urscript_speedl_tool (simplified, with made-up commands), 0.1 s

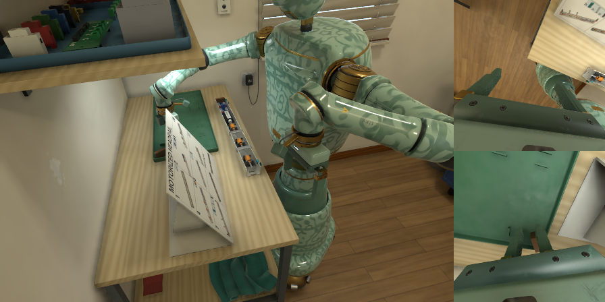R -273 655 965, 1 100 -1, 61 -1 -80, 27. L 155 487 497, 0 100 -1, -37 1 93, 110. Base. Camera 735, -4 61 79, 100 6 0

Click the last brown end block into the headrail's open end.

right: speedl(in_tool([-0.175, -0.008, 0.004, -0.02, 0.00, -0.15]), a=5)
right: rq_move(193)
left: speedl(in_tool([0.000, 0.000, 0.000, 0.00, 0.00, 0.00]), a=5)
left: rq_move(0)
set_base([0.000, 0.000, 0.00])
